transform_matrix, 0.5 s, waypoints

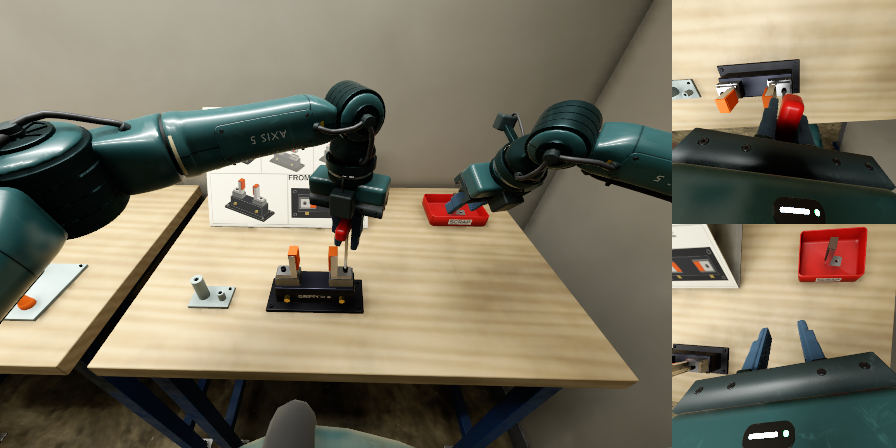R 504 -306 170, 53 6 -85, 9 -100 -1, 38. L 453 -75 156, -1 1 -100, -44 -90 -1, 17. Base. Head -8 39. Camera 114 -11 469, 77 -10 -63, -13 -99 0
right matrix: 0.843 0.095 0.529 0.504 0.074 -0.995 0.060 -0.306 0.532 -0.011 -0.847 0.170; gripper: 0.038
left matrix: 0.896 -0.444 -0.008 0.453 -0.444 -0.896 0.014 -0.075 -0.013 -0.009 -1.000 0.156; gripper: 0.017
base: 0.000 0.000 0.000
head: -0.132 0.681

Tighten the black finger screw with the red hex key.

left matrix: -0.034 -0.999 0.000 0.451 -0.999 0.034 0.012 -0.075 -0.012 0.001 -1.000 0.155; gripper: 0.000
head: -0.134 0.679
